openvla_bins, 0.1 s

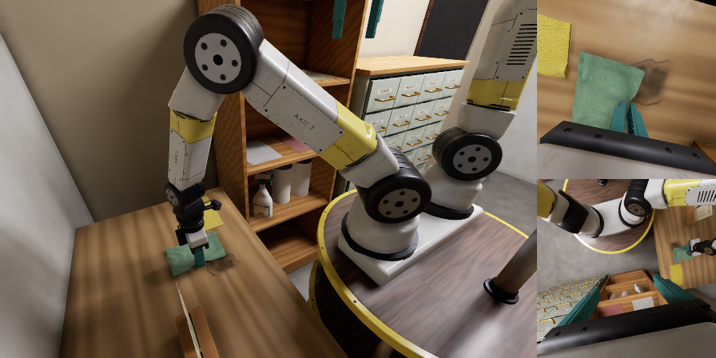R 219 -371 608, -1 85 53, -86 26 -44, 110. L -209 248 727, -1 85 53, 51 46 -72, 9. Camera 1363, 1 -85 -53

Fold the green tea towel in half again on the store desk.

128 128 128 128 128 128 255 128 128 128 128 128 128 16
